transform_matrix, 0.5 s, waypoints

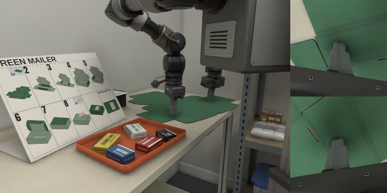R 634 -143 17, 18 0 -98, 14 -99 2, 0. L 453 123 15, 0 -1 -100, 100 -4 0, 0. Base. Camera -412 444 308, 95 -22 -23, -23 -97 -1
right matrix: 0.974 0.135 0.184 0.634 0.137 -0.991 0.002 -0.143 0.183 0.024 -0.983 0.017; gripper: 0.000
left matrix: 0.038 0.999 0.001 0.453 0.999 -0.038 -0.013 0.123 -0.013 0.001 -1.000 0.015; gripper: 0.000
base: 0.000 0.000 0.000

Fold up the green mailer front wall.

right matrix: 0.979 -0.111 0.172 0.577 -0.112 -0.994 0.000 -0.156 0.171 -0.019 -0.985 0.010
left matrix: 0.286 0.958 0.000 0.472 0.958 -0.286 -0.007 0.151 -0.007 0.002 -1.000 0.009
